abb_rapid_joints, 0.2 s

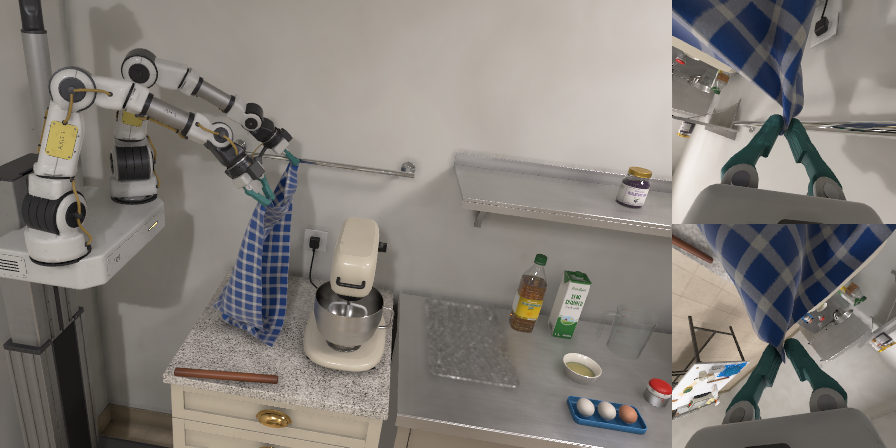R joints -81 10 -54 109 -17 28 71, 495 20 499, 65 6 -76, 34 87 36, 2. L joints -56 6 -76 117 -14 18 27, 497 350 499, 61 37 -70, -54 84 -2, 2. Torso joints 935. Camera 766 -1158 1005, -7 90 -42, 99 12 10
T_ROB_R: MoveAbsJ [-81.4,10.1,-54.5,109.4,-16.9,28.1,70.8], vmax, fine, tool0;
T_ROB_R: g_MoveTo 2.3;
T_ROB_L: MoveAbsJ [-56.3,6.2,-76.1,116.8,-13.5,17.8,27.2], vmax, fine, tool0;
T_ROB_L: g_MoveTo 2.1;
Set_torso [935.1];

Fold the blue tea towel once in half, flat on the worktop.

T_ROB_R: MoveAbsJ [-73.8,14.8,-51.3,100.5,-12.0,25.4,65.0], vmax, fine, tool0;
T_ROB_R: g_MoveTo 0.0;
T_ROB_L: MoveAbsJ [-37.5,11.5,-59.6,106.9,0.6,16.0,17.5], vmax, fine, tool0;
T_ROB_L: g_MoveTo 0.0;
